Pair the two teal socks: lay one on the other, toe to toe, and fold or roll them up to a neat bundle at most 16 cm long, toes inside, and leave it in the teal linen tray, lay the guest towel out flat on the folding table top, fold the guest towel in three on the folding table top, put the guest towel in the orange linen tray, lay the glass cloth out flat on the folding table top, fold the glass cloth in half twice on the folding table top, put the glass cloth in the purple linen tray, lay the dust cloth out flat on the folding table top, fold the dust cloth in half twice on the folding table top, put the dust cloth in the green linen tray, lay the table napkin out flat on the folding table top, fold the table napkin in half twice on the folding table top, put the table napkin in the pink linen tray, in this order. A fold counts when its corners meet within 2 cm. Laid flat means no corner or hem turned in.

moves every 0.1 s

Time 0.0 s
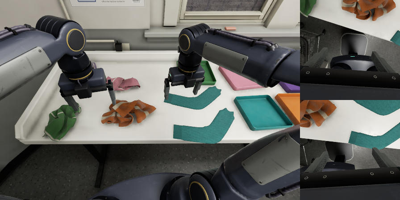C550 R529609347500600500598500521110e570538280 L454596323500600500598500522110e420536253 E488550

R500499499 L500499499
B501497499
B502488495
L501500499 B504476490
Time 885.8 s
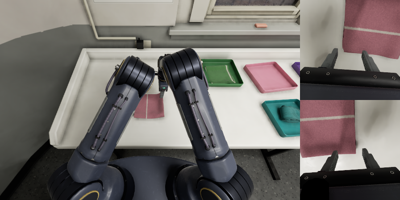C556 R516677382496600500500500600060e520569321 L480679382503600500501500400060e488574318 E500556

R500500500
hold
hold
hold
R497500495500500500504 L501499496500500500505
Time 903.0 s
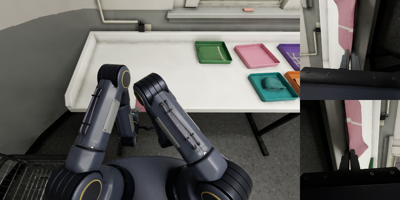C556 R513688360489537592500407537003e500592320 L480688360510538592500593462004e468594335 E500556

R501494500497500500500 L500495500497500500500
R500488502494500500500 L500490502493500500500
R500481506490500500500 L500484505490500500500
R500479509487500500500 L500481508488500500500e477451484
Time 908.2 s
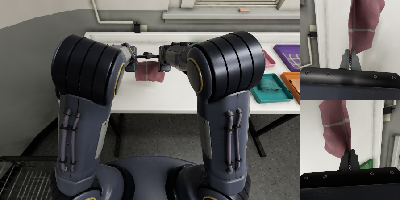C556 R513630398489574567500433574003e527543294 L480631398511574566500566425003e474544293 E500556

B510463500
B512458500
B513454500
B514449499
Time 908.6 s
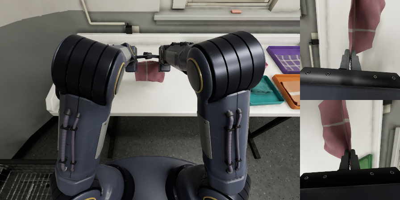C556 R512630398489574567500433574003e526543294 L480631398510574566500566425003e473544293 E500556

B515445499
B516441500
B517438500
B518436500
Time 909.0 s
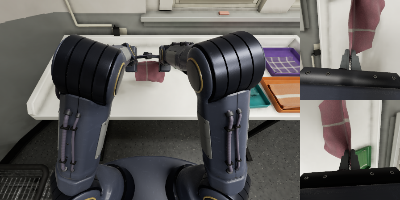C556 R512630398489574567500433574003e528543295 L480631398510575566500566425003e475544293 E500556

B519433500
B520430500
B520429499
B520427499
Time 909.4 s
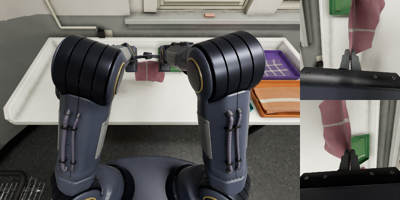C556 R512630398489574567500433574003e524543293 L480631398510574566500566425003e472544292 E500556

B520426500
B521425500
B521426500
B521424499
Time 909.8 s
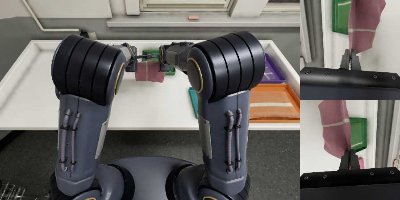C556 R512630398489574567500433574003e524543293 L480631398510574566500566425003e472544292 E500556

B520426499
B520427500
B520429500
B520429500
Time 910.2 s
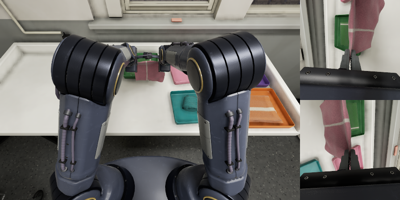C556 R512630398489574567501433574003e524543293 L480631398510574566500566425003e472544292 E500556

B519433500
B518434500
B517438499
B516442499
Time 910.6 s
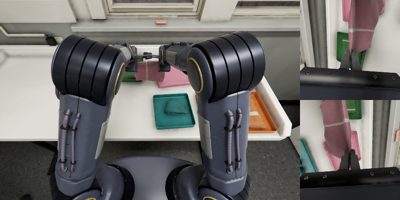C556 R512630398489574567501433574003e525543294 L480631398510574566500566425003e472544292 E500556

B515446500
B514449500
B513454500
B512458500
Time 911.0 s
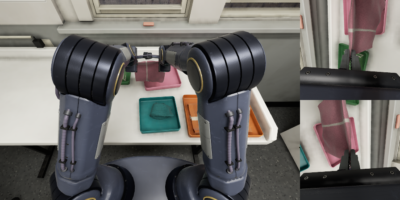C556 R512630398489574567500433574003e528543294 L480631398510574566500566425003e475544293 E500556

B510463500
B509468500
B507474500
B506480500
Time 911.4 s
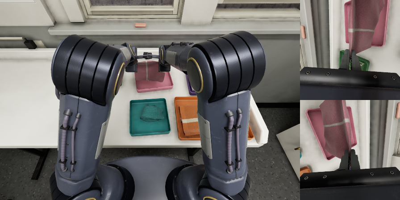C556 R512630398489574566501433574003e526543294 L480631398510575566500566425003e474544293 E500556

B504485500
B503491500
hold
hold
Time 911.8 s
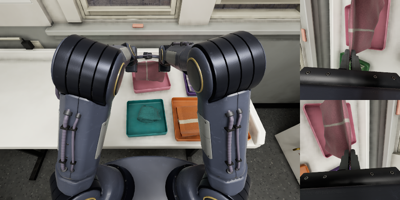C556 R512630398489574567500433574003e528543294 L480631398510575566500566425003e475544293 E500556

hold
hold
hold
hold
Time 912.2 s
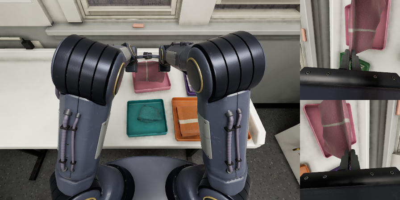C556 R512630398489574567500433574003e528543294 L480631398510574566500566425003e475544293 E500556

hold
hold
hold
hold
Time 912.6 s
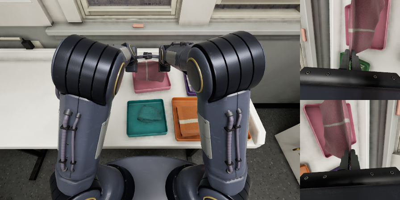C556 R512630398489574567500433574003e528543294 L480631398510574566500566425003e475544293 E500556

hold
hold
hold
R501498503500499500500 L501498502500499500500
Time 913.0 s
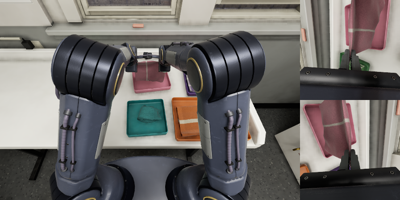C556 R512630398489574567500433574003e528543294 L480631398510574566501566425003e475544293 E500556

R502497509500498500500 L503497506500498500500
R503499515500497500500 L504498511501497500500
R503501518501497500500 L504500513501497500500
R503502519501497500500 L504501515501497500500
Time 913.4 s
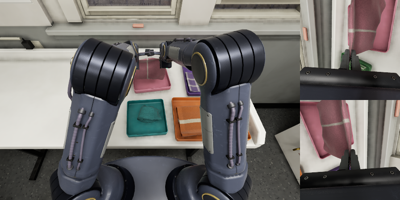C556 R513631405487574566497433574003e531545299 L481631403508574567503567426003e480547295 E500556

R503501519501496500500 L503501515501496500500
R502502518501496500500 L503501514501496500500
R502503518500496500500 L503502514500496500500
R501503517500496500500 L501502515500496500500
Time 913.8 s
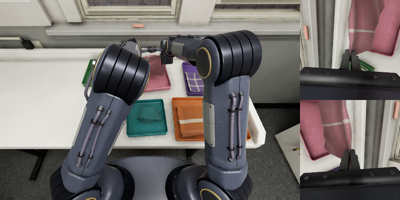C556 R514632413483573566493433574003e536549306 L483632409504574567508567426003e486552299 E500556

R501503518501496501500 L501502515501496500500
R500504517501497501500 L501502515501497500500
R499504517501497500500 L500503515501498500500
R498505517 L498505516501499500500
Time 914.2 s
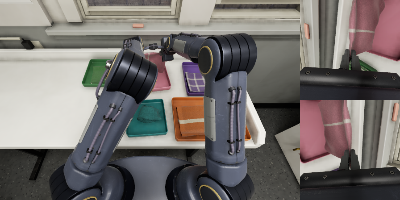C556 R514634421480573566490432572003e539554313 L483633416501573568510568427003e489558304 E500556

R498507516501499500500 L498506515501499500500e503515514
R498509516 L498508515501500500500e502516515
R498510516502500500500 L498510515502500500500
R497511516 L496511517
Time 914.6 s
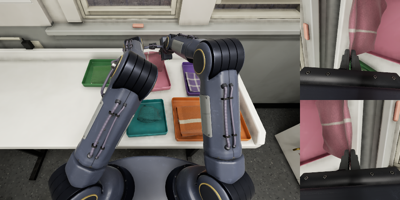C556 R513638428480572567490431571003e539560319 L482637423500572570511569429003e490564309 E500556

R496511516 L497512516
R497511516501500501500 L496511516501500500500
R497510515 L497511515
R497509516502500500500 L497509516502500500500
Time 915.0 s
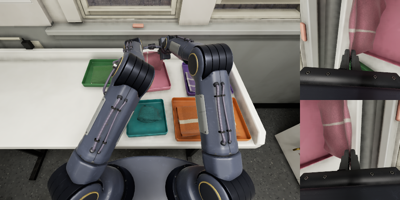C556 R512643435479571567490430571003e538567324 L481643430500571570511570429003e488570315 E500556

R496509516 L497509516
R497509516 L497508517
R498508516501500500500 L497508517501500500500
R497509516 L497510516
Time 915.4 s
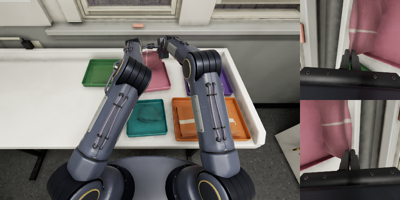C556 R511647442479570568490429570003e537576329 L479646438500570571511571430003e486577321 E500556

R497509514 L498510515501500500500
R498508511501500500500 L498508511
R499505507 L498506507
L499502502501500500500
